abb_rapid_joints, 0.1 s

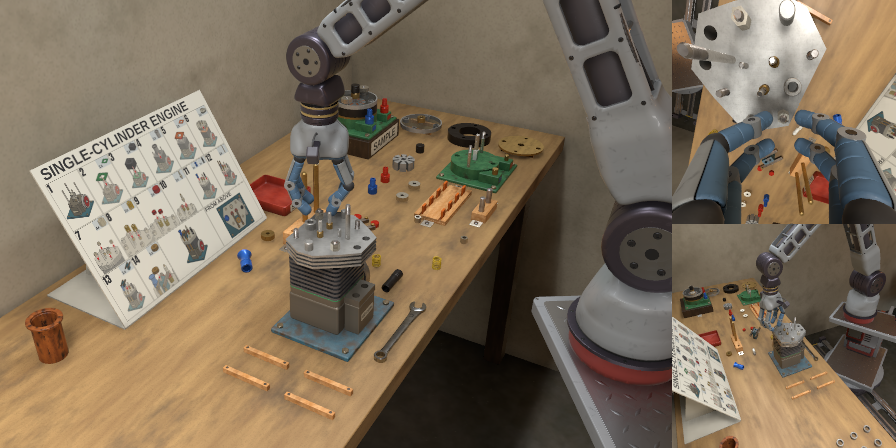R joints 30 22 108 0 50 -23, 726 -255 192, 0 0 -100, 99 -14 0, 24, tips 18 -19 146, 18 20 147, -18 20 147, -18 -20 147. Torso joints 399. Base. Camera 752 756 761, -4 -85 -52, -100 5 0
MoveAbsJ [30.3,22.0,108.4,0.4,49.5,-22.7], vmax, fine, tool0;
g_MoveTo 23.6;
Set_thumb [18.1,-19.5,146.5];
Set_index [18.4,20.1,146.6];
Set_middle [-18.4,19.9,146.5];
Set_ring [-18.4,-19.5,146.8];
Set_torso [398.8];
Set_base [0.0,0.0,0.0];

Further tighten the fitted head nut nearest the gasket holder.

MoveAbsJ [30.3,22.4,108.8,0.4,48.7,-23.0], vmax, fine, tool0;
g_MoveTo 24.4;
Set_thumb [18.1,-20.3,146.8];
Set_index [18.4,20.3,147.1];
Set_middle [-18.4,20.3,146.3];
Set_ring [-18.4,-19.3,146.6];
